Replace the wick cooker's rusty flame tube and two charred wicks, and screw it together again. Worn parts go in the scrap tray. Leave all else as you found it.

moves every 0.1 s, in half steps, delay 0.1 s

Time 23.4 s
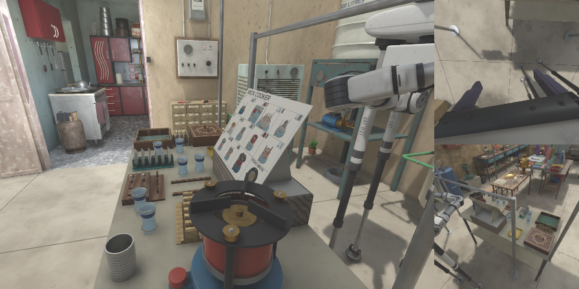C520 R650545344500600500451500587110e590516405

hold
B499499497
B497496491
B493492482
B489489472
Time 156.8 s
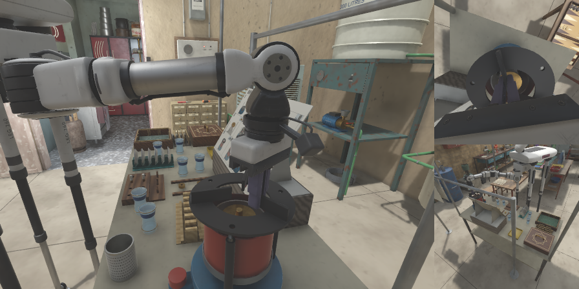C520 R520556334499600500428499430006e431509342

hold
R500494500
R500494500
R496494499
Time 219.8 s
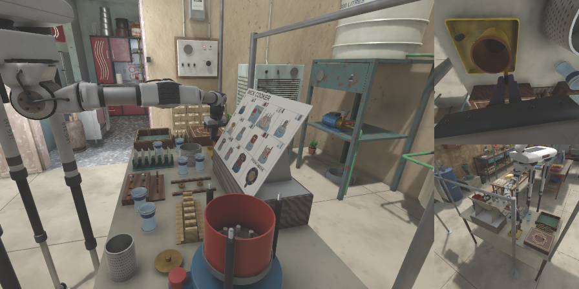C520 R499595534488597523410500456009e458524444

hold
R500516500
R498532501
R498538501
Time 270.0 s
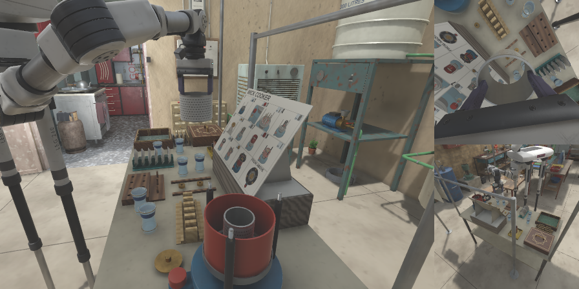C520 R485527435501600500402500522085e446486357

R533472397500506500500
R534476396498506501500
R534478396498506501500
R535480398500506500500
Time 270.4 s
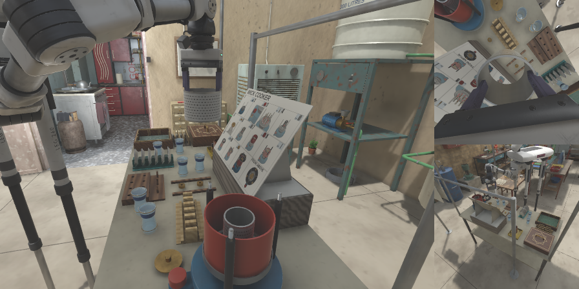C520 R492521413500600500404500526085e439486345

R534484396500506500500
R534486396500506500500
R534488396498506501500
R536492395498506501500
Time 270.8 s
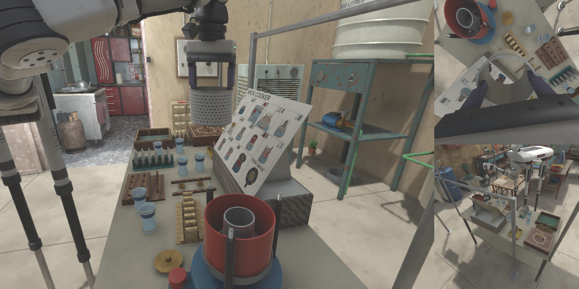C520 R499518390500600501405500530085e433487336

R538498395500506500500
R536502395499506498500
R534508394499506498500
R532516395500506500500
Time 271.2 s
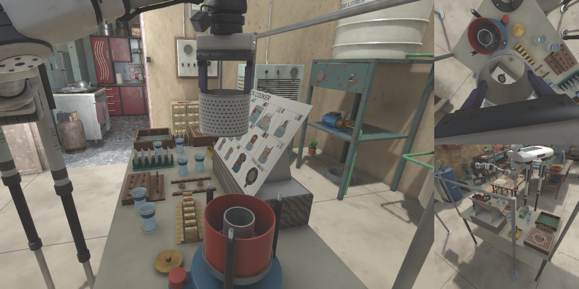C520 R506518368500600500406500534085e429489332

R529530398498506501500
R524544408497504499500
R518566427499504498500
R512584447500504500500
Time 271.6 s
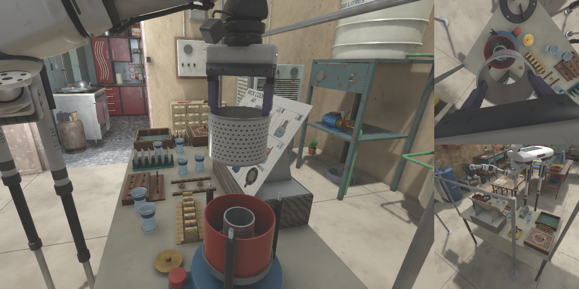C520 R512525347500600500407500538085e428493328

R505596466500504500500
R500604483
R498610494
R500610500
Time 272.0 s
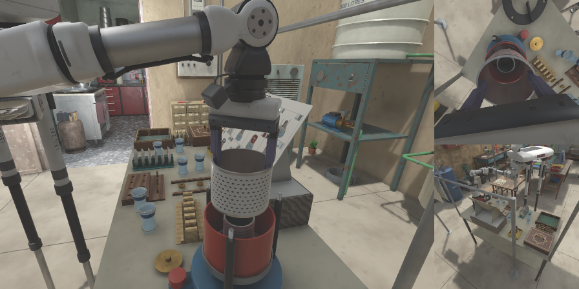C520 R513546340500600500408500540085e426503322

R500604500
R499592498
R499570498
R500548500
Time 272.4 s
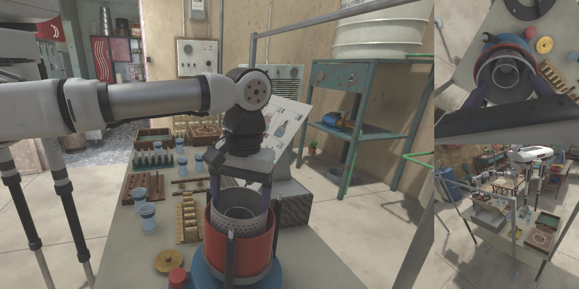C520 R513568340500600500408500540085e424514319

R500524500
hold
hold
hold
hold
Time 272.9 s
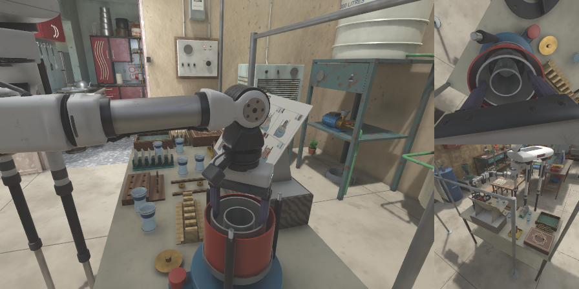C520 R513573340500600500408500540085e424517319

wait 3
R500498500
hold
hold
R500500500
R502504499
R502510499
R502514499
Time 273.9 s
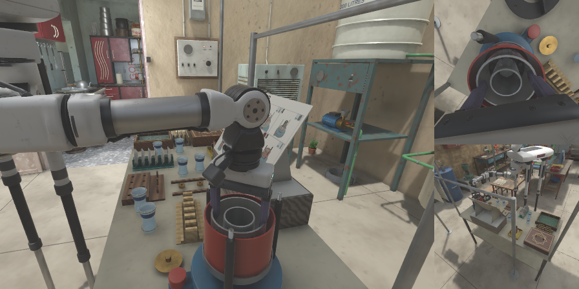C520 R513573340500600500408500540085e425517319

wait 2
R500500500
hold
R500500500500500500490
R500500500500500500490
R500500500500500500490
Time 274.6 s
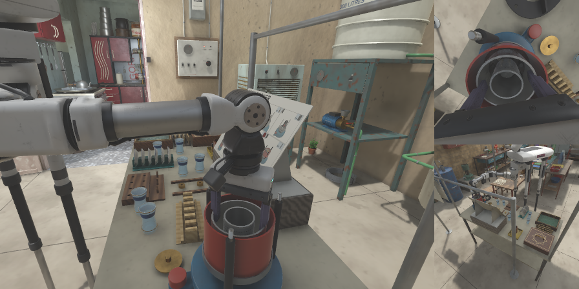C520 R513575340500600500408500540085e425518319

R500500500500500500490
R500500500500500500497
hold
hold
hold
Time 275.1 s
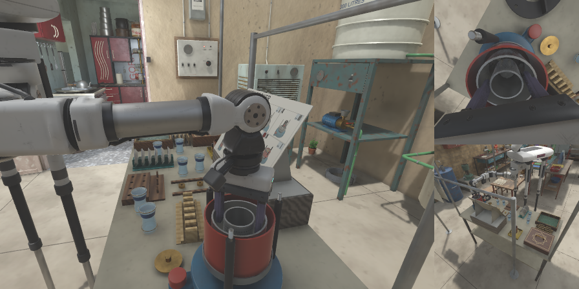C520 R513575340500600500408500540070e425518319

hold
hold
hold
R500478500
R498456501
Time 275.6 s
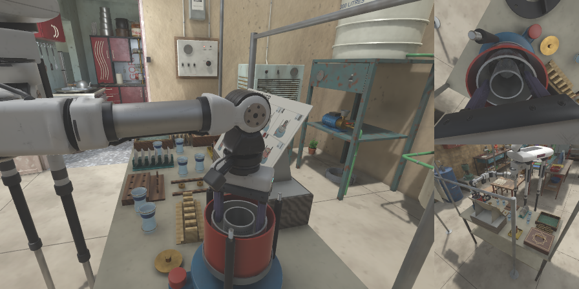C520 R513575340500600500408500540072e425518319

R494440500
R485438499500500500463
R462440501e468476482
R437444504e451478471
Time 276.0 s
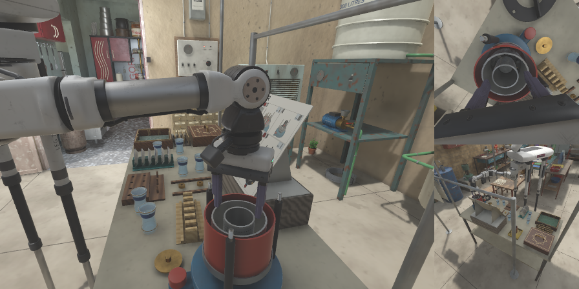C520 R512563340500600500408500540072e423512319

R416460509e435486462
R403478514
R400502517
R402522519
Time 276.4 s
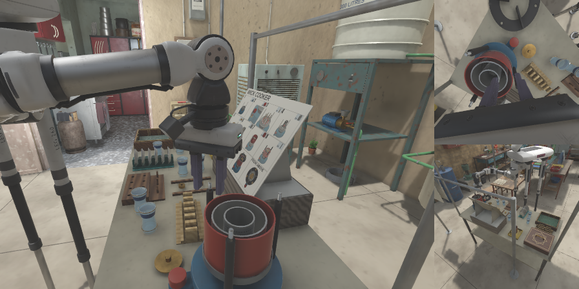C520 R495555342501600500408501540035e410509312

R411546524
R424564526
R445584524
R464594519
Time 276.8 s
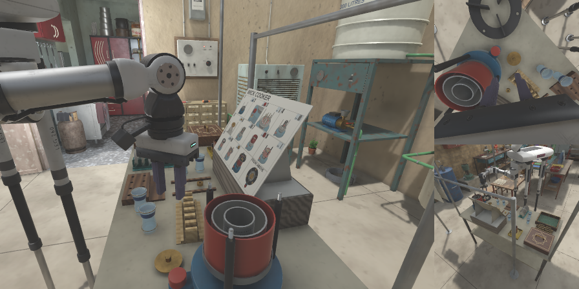C520 R475565348501600500408501540035e394515305

R478602516
R490604512
R500604511
R506598511
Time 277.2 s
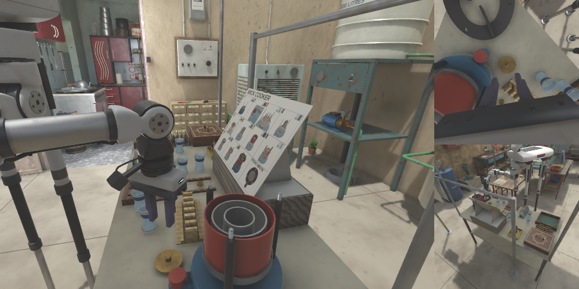C520 R471587351500600500408500540035e394526305

R506576506
R504552505
R501526502
hold
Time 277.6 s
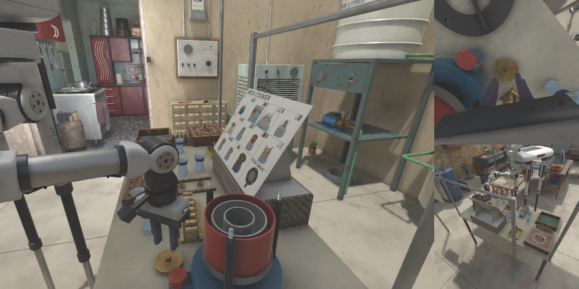C520 R472602352500600500408500540035e396531305

hold
hold
hold
R502512499e501516502
R502528499498502501500e503522503
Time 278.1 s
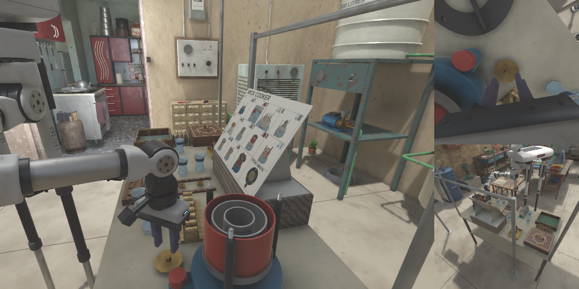C520 R472602352500600500408500540035e396531305

R501546502
R499554503500500500500
R499538503
hold
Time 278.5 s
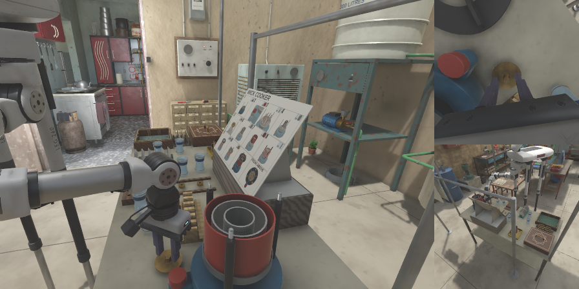C520 R473611352500600500409500541035e396537306

R500500500
R500500500500500500465
R500500500
hold
hold
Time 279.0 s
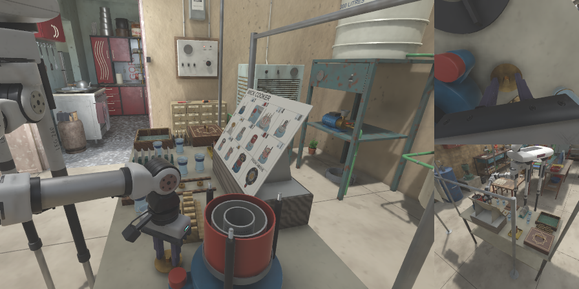C520 R473612353500600500409500540033e396537306

hold
hold
hold
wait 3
R500490500
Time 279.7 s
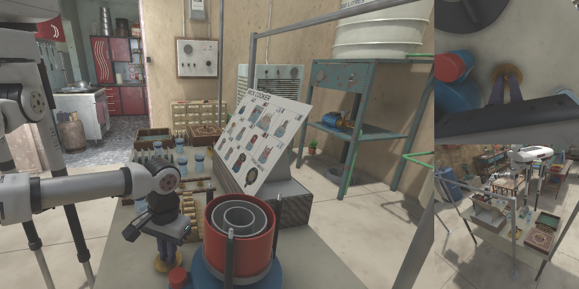C520 R473612353500600500409500540012e396537306

R499478498
R499470498
R500470500
R502480499
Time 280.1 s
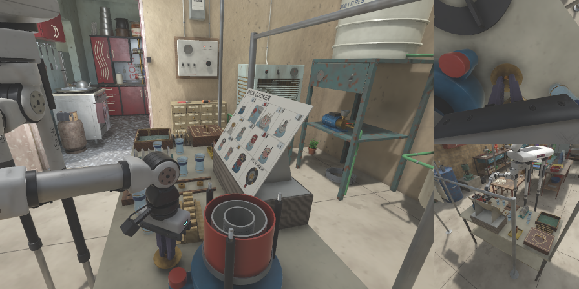C520 R473607352500600500409500540012e396535306

hold
hold
R500500500
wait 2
R499472496500502500500
R498442494500506500500
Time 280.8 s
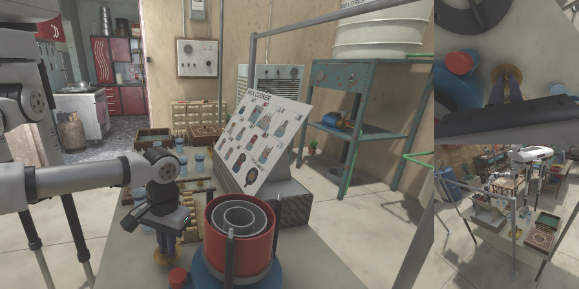C520 R473606352500600500409500541012e396533306

R498414490500516500500
R501398485500524500500
R501390478500526500500e488452496
R503392473500528500500
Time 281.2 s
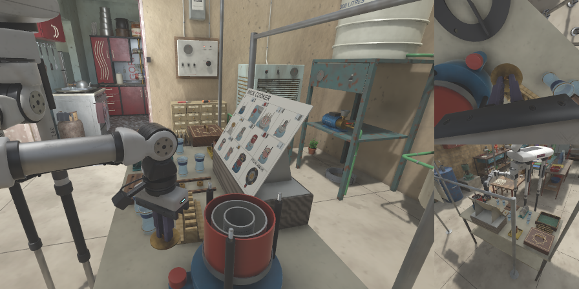C520 R473586349500600500415500552012e393523304

R514394469500530500500
R528394466500530500500
R549404465501528502500
R569420466500528500500
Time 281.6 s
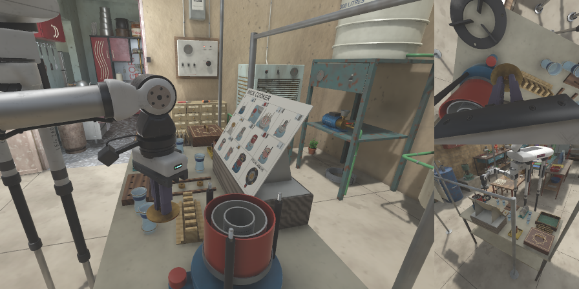C520 R475566344501600500426500567012e394514305

R589444476500528500500
R601468486500530500500
R608498499498528501500
R605522508497526499500
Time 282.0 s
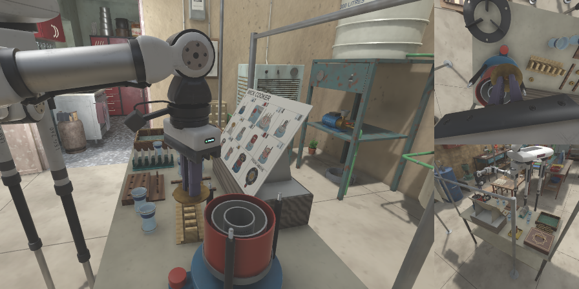C520 R493553338499600501442499581012e408507311

R586540513499520496500
R562546513499514496500
R534544507
R513536502
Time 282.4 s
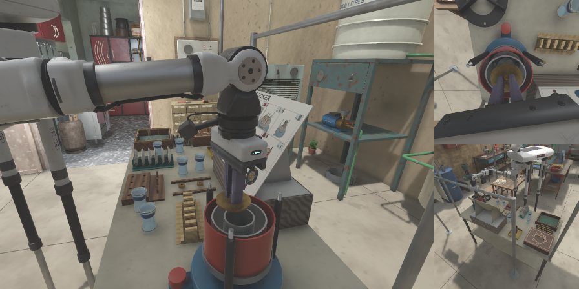C520 R511560340500600500455500589012e423510319

R502520499500500500500
R500508500
hold
hold
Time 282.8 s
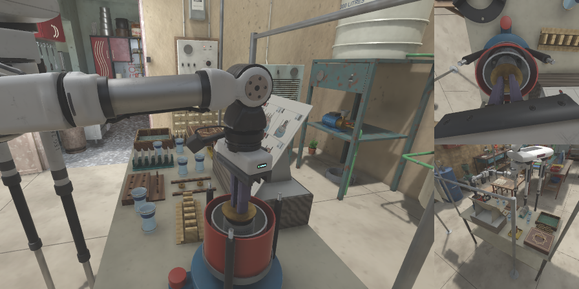C520 R513565340500600500456500590012e425512320

hold
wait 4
R500508500
R500516500
R500518500
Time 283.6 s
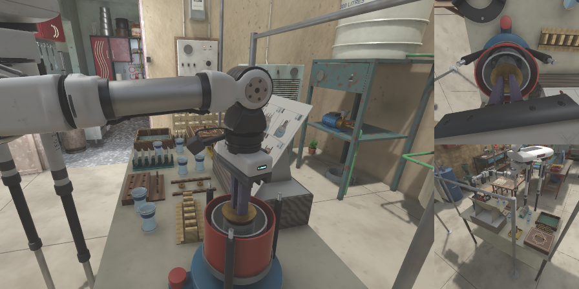C520 R513566340500600500456500590012e425512320

R500516500
hold
R500504500
hold
hold
R500504500500500500523
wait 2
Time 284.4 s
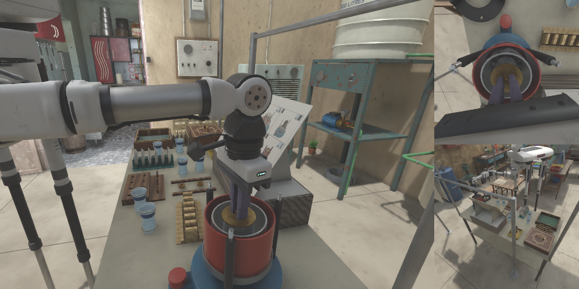C520 R513568340500600500456500590012e425514320

hold
hold
hold
hold
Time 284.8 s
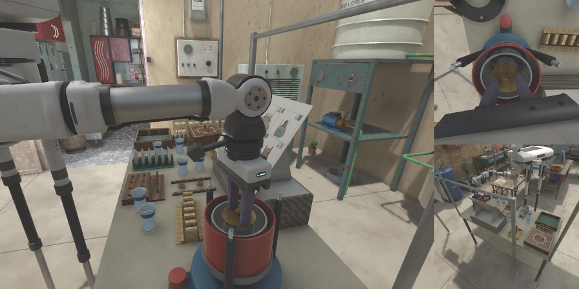C520 R513568340500600500456500590035e425514320

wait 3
R502486499
R497468499
R482460498
R461466493500502500495
R433474480500504500500
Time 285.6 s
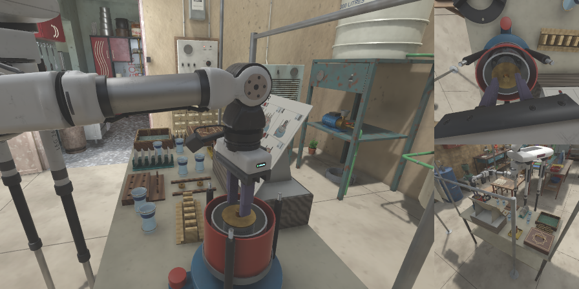C520 R512563340500600500456500590035e424511319

R412482468500504500500
R405502456500506500505e412508451
R411524449501506502500
R421546446501506502500
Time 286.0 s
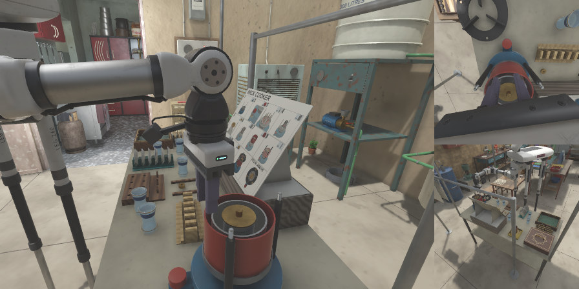C520 R492560333501600500459501591030e403511308

R427558446501506502500
R431566446501508502500
R437572449500508500500
R440578447500506500500
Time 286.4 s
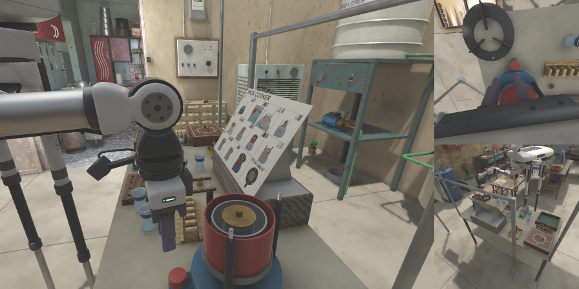C520 R479571323500600500463500593030e390516304

R442578447500506500500
R442576445500506500500
R440574445500506500500
R438572448500506500500
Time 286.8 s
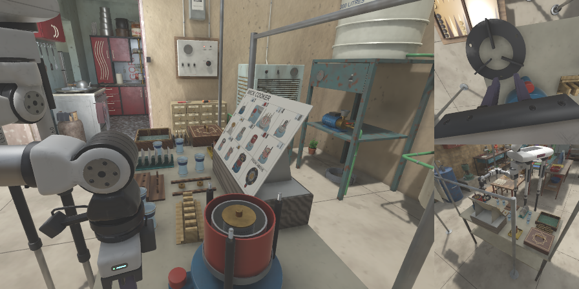C520 R466588312500600500468500595030e376524302

R442568453500506500500
R455556463
R470540475
R485522488
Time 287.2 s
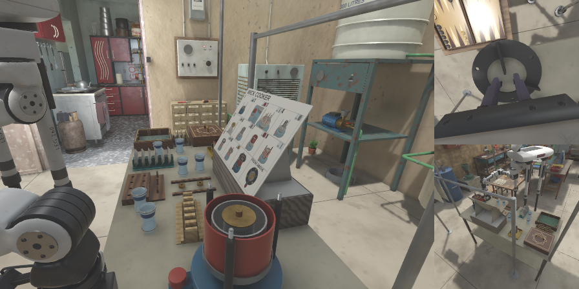C520 R454602302501600500471500596030e364530302

R494508496
hold
hold
hold
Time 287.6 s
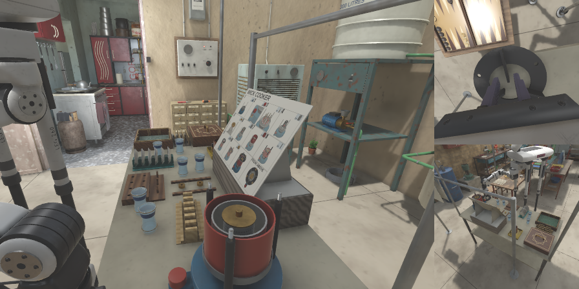C520 R452605301500600500471500596030e362531303

R500522500
R503544501501502502500
R503550501
R500540500e503528503
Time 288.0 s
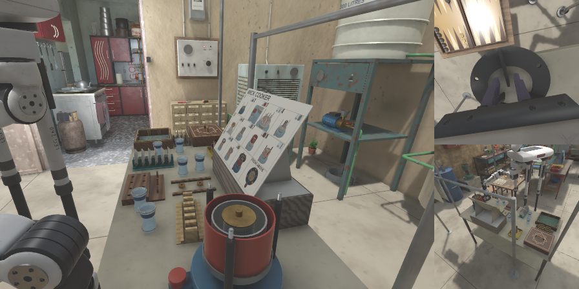C520 R452612301499600500472499596030e364535303

R498522501
hold
R500502500
R500502500500500500470
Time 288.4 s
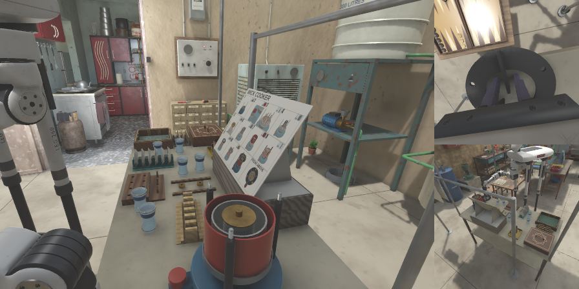C520 R452615301500600500472500596030e363537303

hold
hold
hold
hold
hold
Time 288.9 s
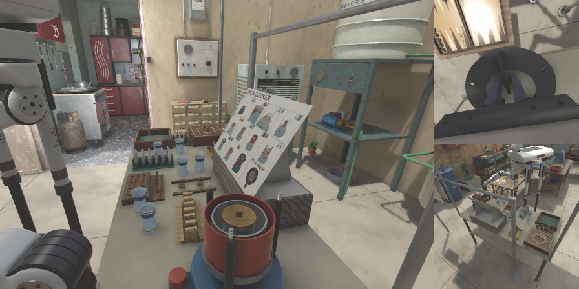C520 R452615301500600500472500596015e364537303

hold
hold
R500500500500500500500
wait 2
R500484500
R500470500
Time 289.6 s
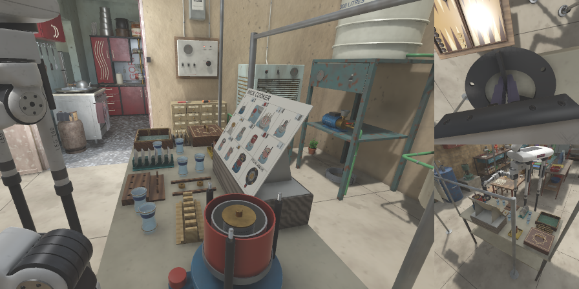C520 R452615301500600500472500596006e363537303

R502460499
R500460500
R500472500
hold
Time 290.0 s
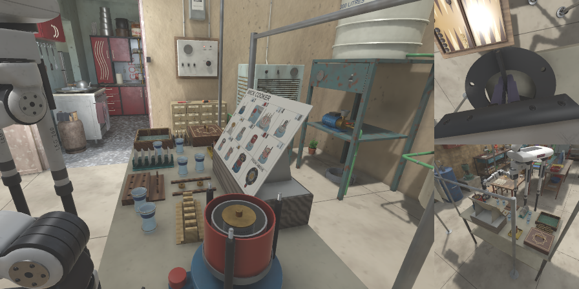C520 R452607301499600500472500596006e363534303

hold
hold
R500472494
R498446488
R498420484
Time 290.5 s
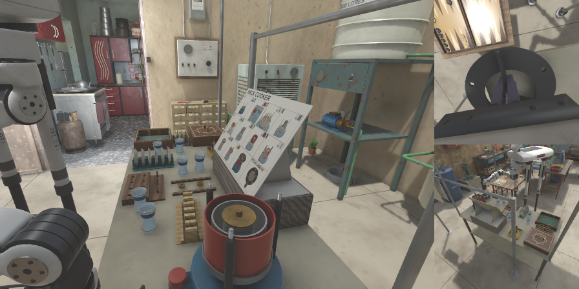C520 R452603300499600500472500596006e362530302

R500406483
R504394482499502498500
R509394484
R516396490
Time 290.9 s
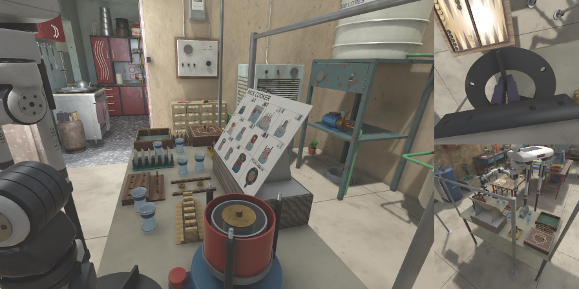C520 R452586297500600500472500596006e362522302

R526398497500502500500
R539402507e541460502
R551406518e553460504
R562418529
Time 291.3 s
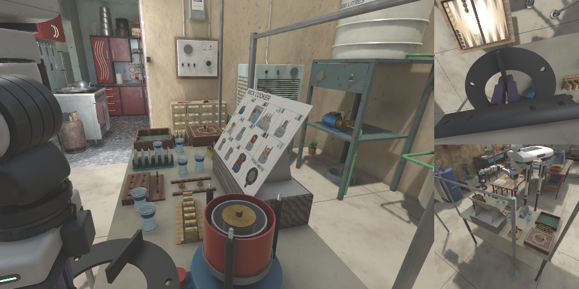C520 R459562296500600500474500596006e370510303

R571430538499502498500
R578446546
R584462550
R588478553
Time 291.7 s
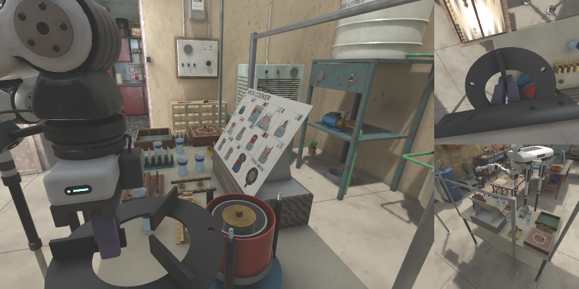C520 R472550303500600500474500597006e382504304

R589492557501502497500
R589504557
R583510553
R567512537
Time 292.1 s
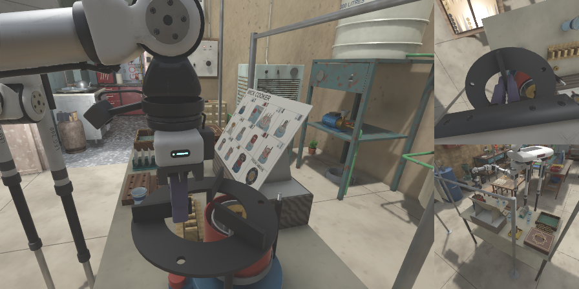C520 R491548314500600500475500597006e401502309

R545512524
R522506509
hold
R500498500
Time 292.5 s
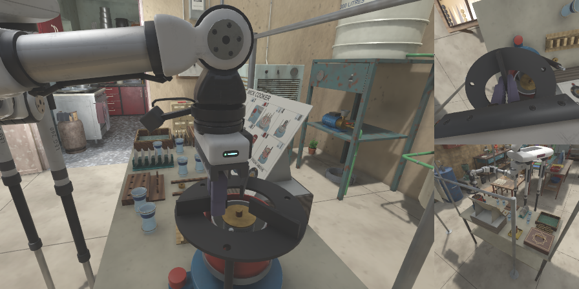C520 R502551320500600500475500597006e412504314

hold
hold
hold
R501492521
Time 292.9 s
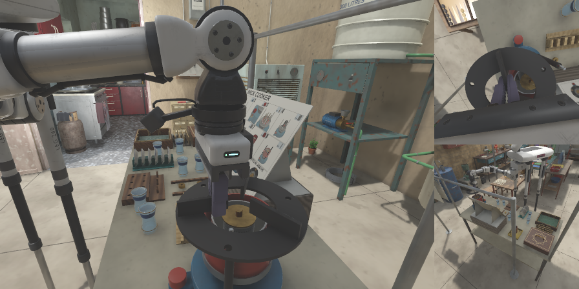C520 R502551320500600500475500597006e412504314

R503490544
R506496564500500500500
R507506572
R508516563
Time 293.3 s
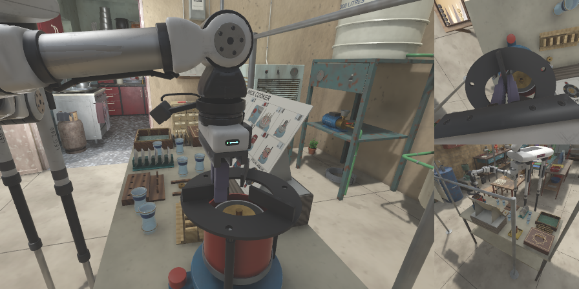C520 R503550330500600500476500597006e414503315

R506524545
R504526522
R503524508
R500512500
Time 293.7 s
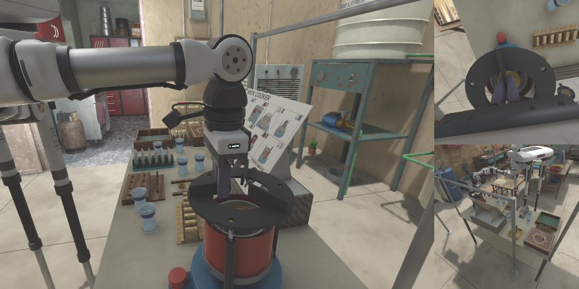C520 R504556338500600500476500597006e417505316

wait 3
R500498500
hold
hold
R500504500
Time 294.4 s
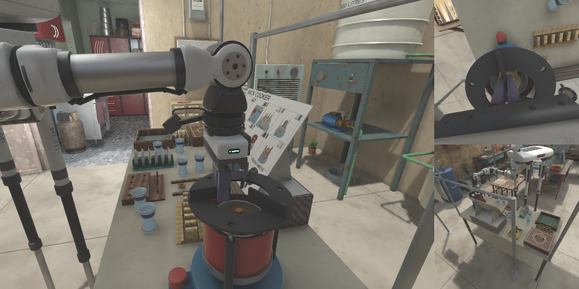C520 R504557338500600500476500597006e417506316

R502512499
R502516499
R499514498
R499508498
